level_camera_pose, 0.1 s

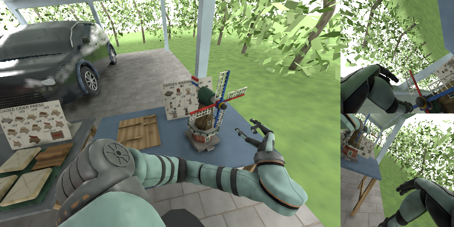R 499 427 -224, -8 91 40, 41 -34 85, 75, tips 13 -4 105, 18 83 105, 4 83 105. L 249 326 286, -40 1 92, -89 26 -38, 35, tips 13 -7 105, 13 -72 106, 5 -37 62. Base. Head 48 36. Camera 667, -6 65 76, 100 9 0
R625607194492591540541466585075t500500500i500500500m500500500 L562582322460501592411526462035t500500500i500500500m500500500 B500500500 E500500

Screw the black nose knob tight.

Ri500499500 L563582319460501592411526462035m500500499 E499500
